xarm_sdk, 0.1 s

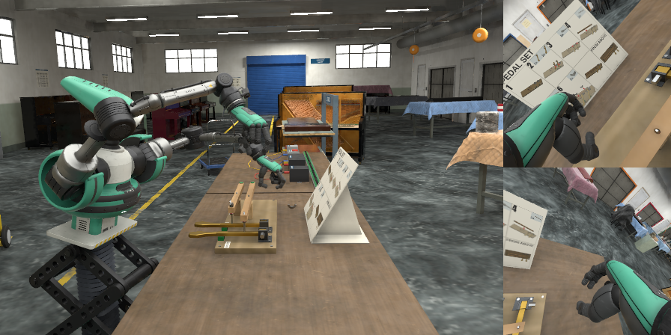R 627 -63 1180, -1 0 -100, 97 -24 -1, 31, tips 15 24 125, 24 69 125, 7 70 125, -10 40 66, -22 39 60. L 563 338 966, -1 -1 -100, -100 8 1, 19, tips 17 -23 106, 17 -71 108, 6 -43 74, -10 -40 66, -21 -39 59. Base. Camera 1030 -1336 1376, -31 93 -18, 95 31 -2
right.set_servo_cartesian([627.5, -63.0, 1179.7, -179.6, 0.1, 76.0])
right.set_gripper_position(272)
right.move_thumb(14.9, 23.9, 124.6)
right.move_index(23.7, 69.3, 125.0)
right.move_middle(6.6, 69.8, 124.7)
right.move_ring(-9.9, 40.1, 65.9)
right.move_little(-21.5, 39.2, 59.6)
left.set_servo_cartesian([562.6, 337.8, 965.7, 179.7, -0.6, -94.6])
left.set_gripper_position(170)
left.move_thumb(17.2, -22.9, 106.1)
left.move_index(16.8, -70.9, 107.6)
left.move_middle(6.2, -43.4, 74.1)
left.move_ring(-9.7, -40.0, 65.8)
left.move_little(-21.0, -39.4, 59.2)
base.move(0.0, 0.0, 0.0)

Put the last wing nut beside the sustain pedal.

right.set_servo_cartesian([627.4, -63.1, 1179.8, -179.6, 0.1, 76.0])
right.set_gripper_position(274)
right.move_thumb(14.8, 23.9, 124.6)
right.move_index(23.7, 69.2, 125.0)
right.move_ring(-9.8, 39.9, 65.1)
right.move_little(-21.4, 39.2, 59.7)
left.set_servo_cartesian([580.1, 395.5, 950.3, 179.8, -0.1, -91.1])
left.set_gripper_position(171)
left.move_thumb(17.1, -22.8, 106.1)
left.move_index(16.6, -70.5, 107.3)
left.move_middle(6.2, -43.4, 74.2)
left.move_ring(-9.8, -40.1, 65.2)
left.move_little(-20.7, -39.5, 58.9)
base.move(0.1, 0.1, 0.0)
